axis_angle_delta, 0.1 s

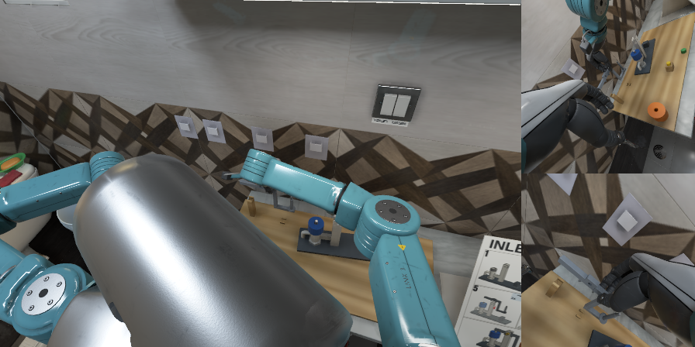R 525 105 180, 0 2 -100, 100 0 0, 4, tips 15 37 124, 23 56 125, 6 56 125. L 359 279 238, 0 0 -100, -83 56 0, 46, tips 15 -16 125, 24 -78 126, 7 -77 125. Base. Camera 7 -111 848, 62 29 -73, 33 -94 -9

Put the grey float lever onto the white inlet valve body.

right position: -1.3 -3.0 3.4; rotation: 0.00 0.00 1.00 0.5; gripper: 0.0; thumb: 0.3 2.3 -0.9; index: -0.2 -1.2 -0.5; middle: -0.1 -1.0 -0.5
left position: 0.0 0.0 0.0; thumb: 0.0 0.0 0.0; middle: 0.0 0.1 0.0
base: 0.0 0.0 0.0
